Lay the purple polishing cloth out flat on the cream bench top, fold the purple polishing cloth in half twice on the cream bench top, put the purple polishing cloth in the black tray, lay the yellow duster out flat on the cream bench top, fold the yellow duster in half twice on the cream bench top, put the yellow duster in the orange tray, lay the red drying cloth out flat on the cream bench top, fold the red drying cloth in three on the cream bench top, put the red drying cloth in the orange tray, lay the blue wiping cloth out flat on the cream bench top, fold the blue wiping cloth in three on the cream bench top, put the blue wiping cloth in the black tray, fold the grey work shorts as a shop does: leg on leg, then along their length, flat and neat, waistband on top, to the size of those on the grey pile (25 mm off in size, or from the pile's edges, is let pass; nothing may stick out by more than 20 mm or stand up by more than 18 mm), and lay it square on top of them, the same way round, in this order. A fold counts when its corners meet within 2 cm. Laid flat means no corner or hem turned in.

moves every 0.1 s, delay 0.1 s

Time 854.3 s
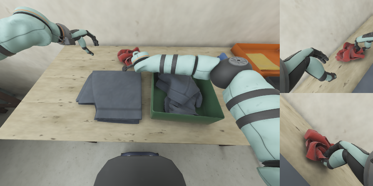C558 R493596366492593536491463592000t513534603i517546604m503547605e566550298 L445564354526594520478526406044t513489605i518432605m504432605e381535266 E500540

Rm501498499
Rt500506498i500495498
Rm500497499
hold
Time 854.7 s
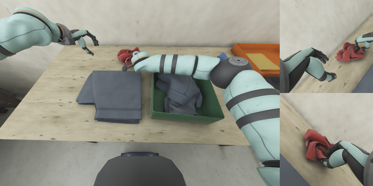C558 R493596366492593536491463592000t513535603i518546605m504546604e566550298 L445564354526594520478526406044t513489605i518432605m504432605e381535266 E500540

R501498499
R502492499
R504485499501500501500
R505478499
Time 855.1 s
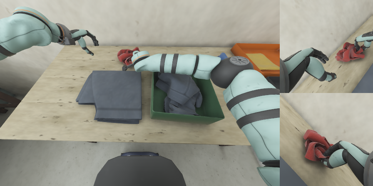C558 R493594366492593536491463592000t513535603i518546604m503545604e566549298 L445564354526594520478526406044t513489605i518432605m504432605e381535266 E500540

R506474499e506482500
R507473499
R507472499
R508473500499500501500
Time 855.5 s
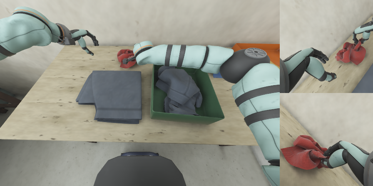C558 R495583366491592537491462592000t513535603i518546604m503545604e570542298 L445564354526594520478526406044t513489605i518432605m504432605e381535266 E500540

R510474501499500502500
R510474500500500502500
R510474500
R511476501500500501500e508485497
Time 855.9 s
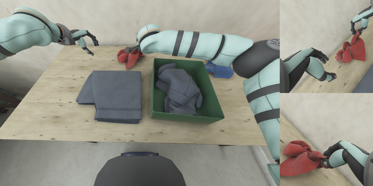C558 R499571367489592536492463592000t513535603i518546604m503545604e574536297 L445564354526594520478526406044t513489605i518432605m504432605e380535266 E500540

R510476502500499502500
R510476502
R509477502500500501500
R507482501500500501500
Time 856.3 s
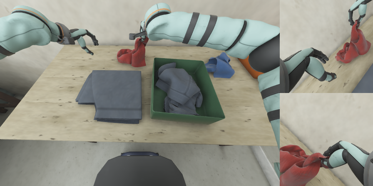C558 R503560368487592536492462592000t513535603i518546604m503545604e578530295 L445564354526594520478526406044t513489605i518432605m504432605e380535266 E500540

R505488500
hold
R501499499
hold
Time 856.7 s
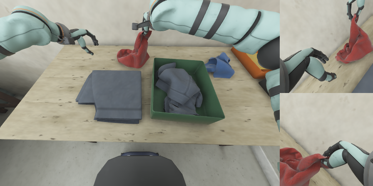C558 R505554368486592536492462592000t513535603i518546604m503545604e579528294 L445564354526594520478526406044t513489605i518432605m504432605e380535266 E500540

hold
hold
hold
hold
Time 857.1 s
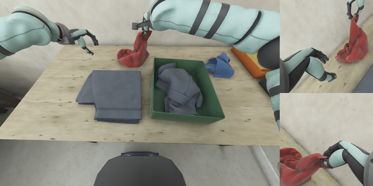C558 R505554368486592536492462592000t513535603i518546604m503545604e579528294 L445564354526594520478526406044t513489605i518432605m504432605e380535266 E500540

Ri499495499
hold
Ri499494498
Rt501507498
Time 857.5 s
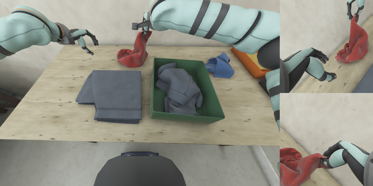C558 R505554368486592536492462592000t513535603i518546605m503544604e579528294 L445564354526594520478526406044t513489605i518432605m504432605e380535266 E500540

hold
hold
Ri500494498
hold
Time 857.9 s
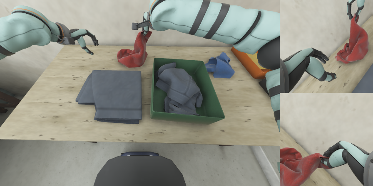C558 R505554368486592536492462592000t513535603i517546605m503545604e579528294 L445564354526594520478526406044t513489605i518432605m504432605e380535266 E500540

hold
Rm500498499
hold
R500497498
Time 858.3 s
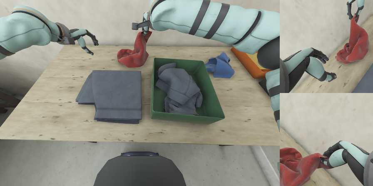C558 R505554368486592536492462592000t513535603i518546605m503544604e579528294 L445564354526594520478526406044t513489605i518432605m504432605e380535266 E500540

R500490498
R499482497501500500500
R498476496502500500500
R498472495503500500500e496484497
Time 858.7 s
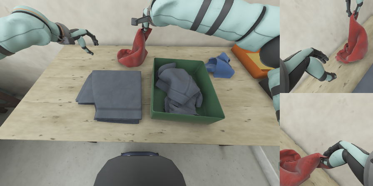C558 R505550368486592537492462592000t513535603i518546605m503544604e579526294 L445564354526594520478526406044t513489605i518432605m504432605e380535266 E500540

R497471495
R497471494502500501500
R497472494503500501500
R499471495503500500500
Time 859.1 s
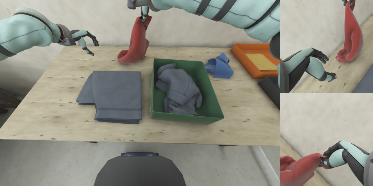C558 R503537366485591540492459591000t513535603i518546605m503544604e577520293 L445565354526594520478526406044t513489605i518432605m504432605e381535266 E500540

R501470495503500500500
R502469495504501500500
R501470494504501501500
R501475495504500501500
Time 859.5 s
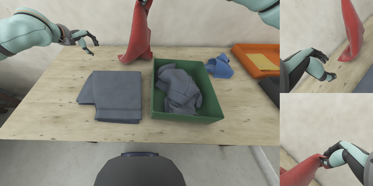C558 R503524365486588544493454589000t513535603i518545605m503544604e576514291 L445565354526594520478526406044t513489605i518432605m504432605e381535266 E500540

R501481496503500500500
R501488498502500500500
hold
hold
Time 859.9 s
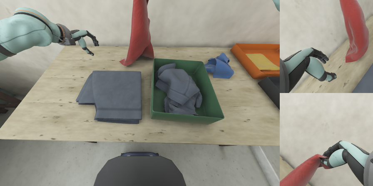C558 R503515364485586548493451587000t513535603i518545605m503544604e576511290 L445565354526594520478526406044t513489605i518432605m504432605e381535266 E500540

R501501498
hold
hold
hold
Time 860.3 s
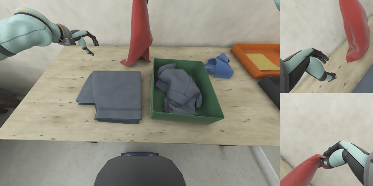C558 R503515364485586548493450587000t513535603i518545605m503544604e576511290 L445565354526594520478526406044t513489605i518432605m504432605e381535266 E500540

hold
hold
hold
hold
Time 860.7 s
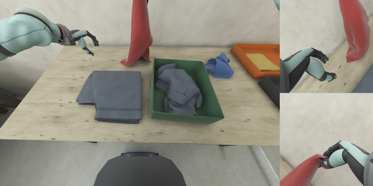C558 R503515364485586548493450587000t513535603i518545605m503544604e576511290 L445565354526594520478526406044t513489605i518432605m504432605e381535266 E500540

hold
hold
R504494496501500500500 L501496495501500500500
R506487492 L501492491503500500500
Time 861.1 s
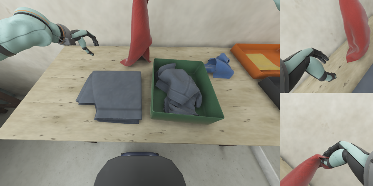C558 R503515364485586548493450587000t513535603i518545605m503544604e576511290 L445565354526594520478526406044t513489605i518432605m504432605e381535266 E500540

R509480488502500500500e506487492 L501488487504500501500
R510475485503500500500 L500485485505499501500
R511473484504500501500 L501484484506499500500
R511473484504500501500 L502483485506499500500
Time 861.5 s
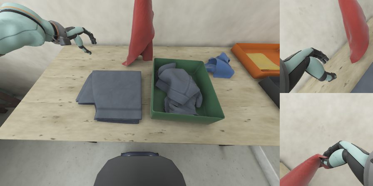C558 R507506359485585551493448585000t513535603i518545605m503544604e579506287 L445559349525593526478531408044t513489605i518432605m504432605e378533262 E500540

R511473484503501500500 L502484485506499501500
R511474485503501500500 L502485485505500501500
R508479487503500500500 L501488487504500500500
R507485490 L501491491503500500500
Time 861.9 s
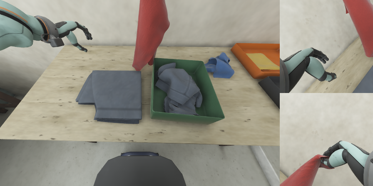C558 R511494353485582556494443582000t513535603i518545605m503544604e583502283 L445552343524591534479539411044t513489605i518432605m504432605e376529257 E500540

R504492495 L501496495502500501500
hold
hold
hold
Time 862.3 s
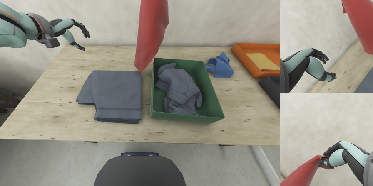C558 R513489351485581557494442581000t513535603i518545605m503544604e584500281 L445549341524590537479542412044t513489605i518432605m504432605e375528255 E500540

hold
R501496497501500500500 L501496498
R501488495e498496501 L501487497e501494499
R501479494501500500500e496490501 L501479496501500500500e501488498
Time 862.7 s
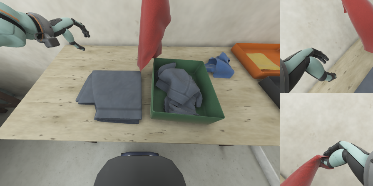C558 R513489351485581557494442581000t513535603i518545605m503544604e584500281 L445548341524590537479542412044t513489605i518432605m504432605e375528254 E500540

R501474495e495484499 L500474496e502484498
R501474497e493484499 L500474497e504485500
R501475500e492484499 L501475500e504485501
R500480502e493485498 L501480501e504485501
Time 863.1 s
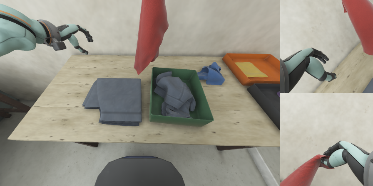C554 R513490356485580558494441580000t513535603i518545605m503544604e581507288 L445550347524589538479543412044t513489605i518432605m504432605e376535261 E500540

R500485501e495487498 L501484500e504487500
R501485501e495489499 L500484500e504487500
R501487501e494490500 L501486500500500500500e504488500
R501495502e495497502 L501494500e504494501
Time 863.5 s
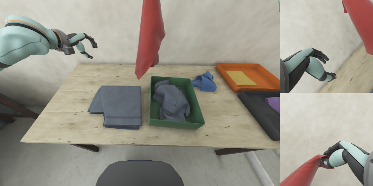C551 R513493364485580558494441581000t513535603i518545605m503544604e579512293 L445553354524589538479543412044t513489605i518432605m504432605e377540267 E500540

R501501502 L500501501
L500503501
R501501500499500500500
L501498499500500500500
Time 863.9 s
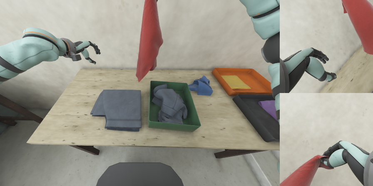C550 R513498368485580557494441581000t513535603i518545605m503544604e578518297 L445558358524590537479542412044t513489605i518432605m504432605e378545270 E500540

hold
hold
hold
hold
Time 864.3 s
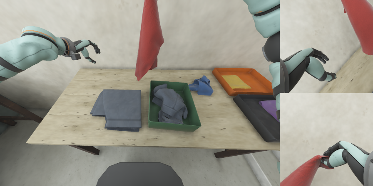C550 R513498368485581557494442581000t513535603i518545605m503544604e578517297 L445557358524590537479542412044t513489605i518432605m504432605e378544270 E500540

hold
R500500498
hold
hold
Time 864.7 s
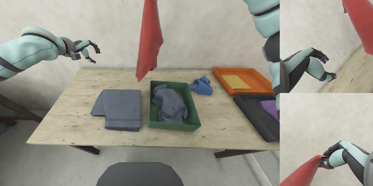C550 R513498368485581557494442581000t513535603i518545605m503544604e578517297 L445557358524590537479542412044t513489605i518432605m504432605e378544270 E500540

hold
hold
hold
hold
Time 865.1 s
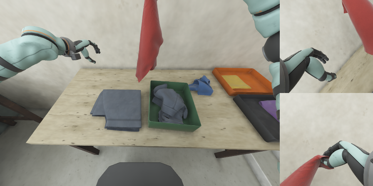C550 R513498368485581557494442581000t513535603i518545605m503544604e578517297 L445557358524590537479542412044t513489605i518432605m504432605e378544270 E500540

hold
hold
hold
hold
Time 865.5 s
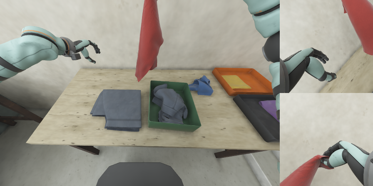C550 R513498368485581557494442581000t513535603i518545605m503544604e578517297 L445557358524590537479542412044t513489605i518432605m504432605e378544270 E500540

hold
hold
hold
B499496500
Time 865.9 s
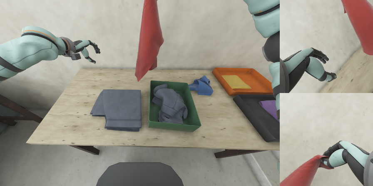C550 R513498368485581557494442581000t513535603i518545605m503544604e578517297 L445557358524590537479542412044t513489605i518432605m504432605e378544270 E500540

B496489500
B494481500
B492473500
B489465500
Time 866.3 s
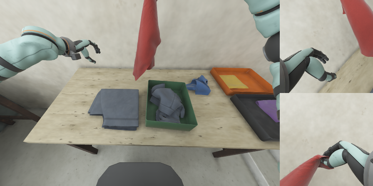C550 R513498367485581557494442581000t513535603i518545605m503544604e578517297 L446557358524590537479542412044t513489605i518432605m504432605e378544270 E500540

B487459500
B485453500
B483447500
B482443499
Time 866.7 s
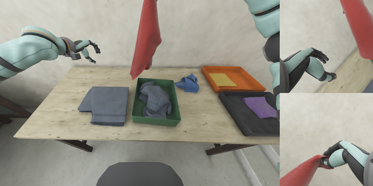C550 R513498368485581557494442581000t513535603i518545605m503544604e576517297 L446557358524590537479542412044t513489605i518432605m504432605e376544271 E500540

B481439499
B480437500
B480435500
B480434500
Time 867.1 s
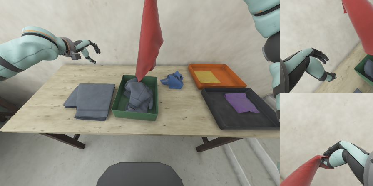C550 R513498368485581557494442581000t513535603i518545605m503544604e574517298 L445557358524590537479542412044t513489605i518432605m504432605e374544271 E500540

B479435500
B480436499
L500500498 B481438499
B481442500
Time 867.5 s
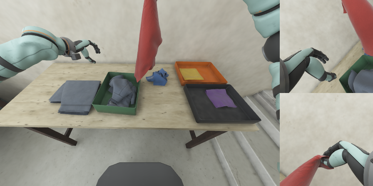C550 R513498368485581557494442581000t513535603i518545605m503544604e574517298 L445557358524590537479542412044t513489605i518432605m504432605e374544271 E500540

B483446500
B485451500
B487458500
B488464500
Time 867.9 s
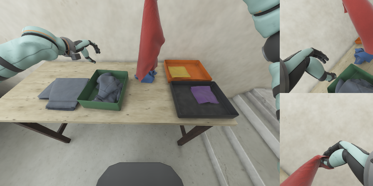C550 R513498368485581557494442581000t513535603i518545605m503544604e575517298 L445557358524590537479542412044t513489605i518432605m504432605e375544271 E500540

B491471500
B493479500
B496486500
hold
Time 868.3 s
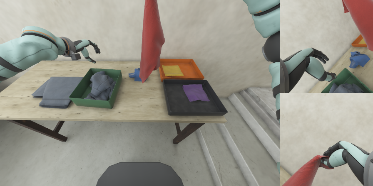C550 R513498368485581557494442581000t513535603i518545605m503544604e576517297 L445557358523590537479542412044t513489605i518432605m504432605e376544270 E500540

hold
hold
hold
hold
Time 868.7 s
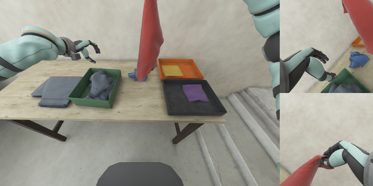C550 R513498368485581557494442581000t513535603i518545605m503544604e578517296 L445557358524590537479542412044t513489605i518432605m504432605e378544270 E500540

hold
hold
hold
hold
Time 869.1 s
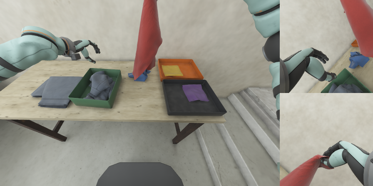C550 R513498368485581557494442581000t513535603i518545605m503544604e578517297 L445557358524590537479542412044t513489605i518432605m504432605e378544270 E500540

hold
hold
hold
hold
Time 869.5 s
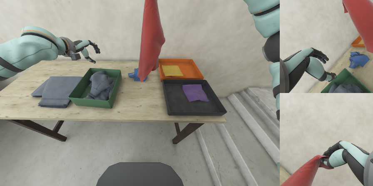C550 R513498368485581557494442581000t513535603i518545605m503544604e578517297 L445557358524590537479542412044t513489605i518432605m504432605e378544270 E500540

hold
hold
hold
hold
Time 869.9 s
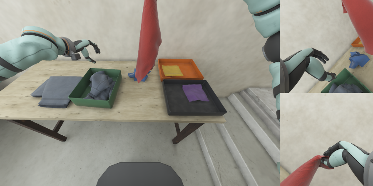C550 R513498368485581557494442581000t513535603i518545605m503544604e578517297 L445557358524590537479542412044t513489605i518432605m504432605e378544270 E500540

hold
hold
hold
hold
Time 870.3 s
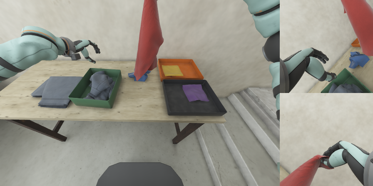C550 R513498368485581557494442581000t513535603i518545605m503544604e578517297 L445557358524590537479542412044t513489605i518432605m504432605e378544270 E500540

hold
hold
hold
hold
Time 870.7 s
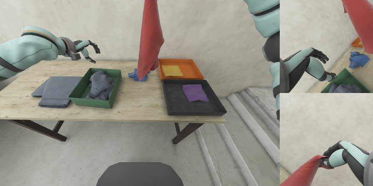C550 R513498368485581557494442581000t513535603i518545605m503544604e578517297 L445557358524590537479542412044t513489605i518432605m504432605e378544270 E500540

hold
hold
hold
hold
